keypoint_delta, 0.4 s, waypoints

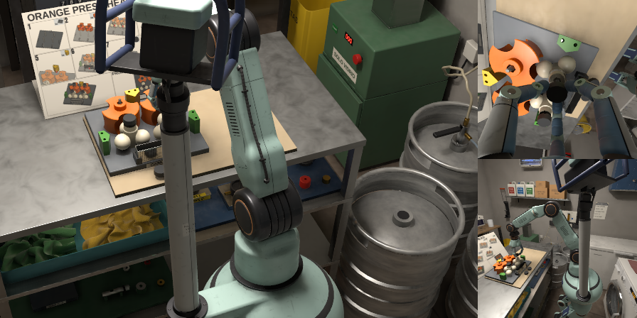R -129 1300 1582, 0 100 0, 18 0 -98, 30, tips 0 -23 146, 19 11 146, -20 11 146. Base. Camera 1444, 3 69 73, 100 -4 0

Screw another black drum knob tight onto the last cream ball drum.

R500505502505500485500499513t500508497i489494495m511493495 B500500500
